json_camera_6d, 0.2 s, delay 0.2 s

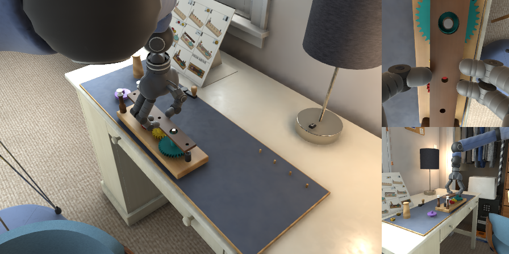R -86 -20 932, -3 72 70, -79 41 -45, 32, tips 0 -28 158, 15 26 160, -15 26 161. Base. Camera 701, -1 -75 -66
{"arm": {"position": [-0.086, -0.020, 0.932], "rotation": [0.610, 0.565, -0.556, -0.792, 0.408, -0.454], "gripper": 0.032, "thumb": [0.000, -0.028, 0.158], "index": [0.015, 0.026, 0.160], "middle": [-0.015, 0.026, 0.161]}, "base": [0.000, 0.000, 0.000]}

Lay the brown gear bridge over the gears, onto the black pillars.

{"arm": {"position": [-0.084, -0.018, 0.932], "rotation": [0.610, 0.566, -0.555, -0.792, 0.408, -0.454], "gripper": 0.017, "thumb": [0.000, -0.016, 0.152], "index": [0.015, 0.017, 0.156], "middle": [-0.015, 0.016, 0.157]}, "base": [0.000, 0.000, 0.000]}
